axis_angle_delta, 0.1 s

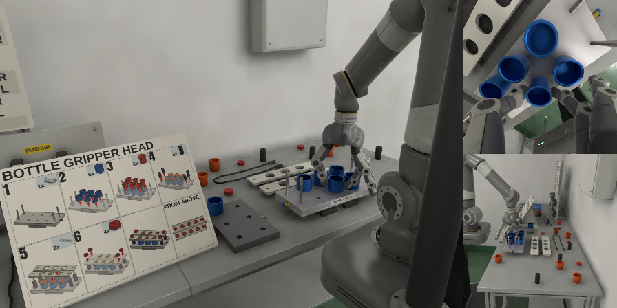R 348 -103 84, -1 9 -100, -77 -64 -5, 38, tips 0 -33 175, 30 99 175, 0 29 178, -30 99 175. Base. Camera -267 625 524, 80 -48 -36, -53 -85 -4

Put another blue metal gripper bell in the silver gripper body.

position: -0.1 0.0 -0.2; rotation: -0.60 0.79 -0.15 0.2; gripper: 2.3; thumb: 0.0 2.9 -1.0; index: 0.0 0.0 0.0; middle: 0.0 -4.3 -2.1; ring: 0.0 0.0 0.0
base: 0.0 0.0 0.0
